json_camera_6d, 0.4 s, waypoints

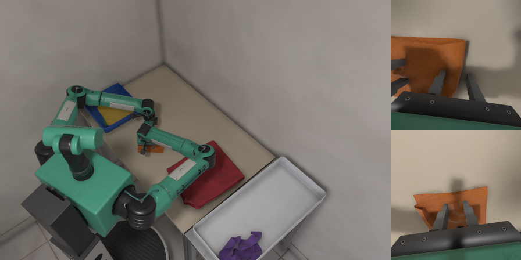R -265 95 1861, -2 42 91, -100 2 -3, 31. L -263 6 1934, 0 64 76, 9 -76 64, 45. Base. Camera 1543, 0 -61 -79
{"right": {"position": [-0.265, 0.095, 1.861], "rotation": [0.028, 0.909, -0.415, -0.999, 0.017, -0.032], "gripper": 0.031}, "left": {"position": [-0.263, 0.006, 1.934], "rotation": [-0.996, -0.066, 0.059, 0.089, -0.761, 0.642], "gripper": 0.045}, "base": [0.000, 0.000, 0.000]}

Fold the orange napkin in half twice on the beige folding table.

{"right": {"position": [-0.260, 0.096, 1.863], "rotation": [0.028, 0.905, -0.425, -0.999, 0.018, -0.028], "gripper": 0.027}, "left": {"position": [-0.264, 0.010, 1.940], "rotation": [-0.996, -0.068, 0.059, 0.090, -0.768, 0.635], "gripper": 0.045}, "base": [0.000, 0.000, 0.000]}
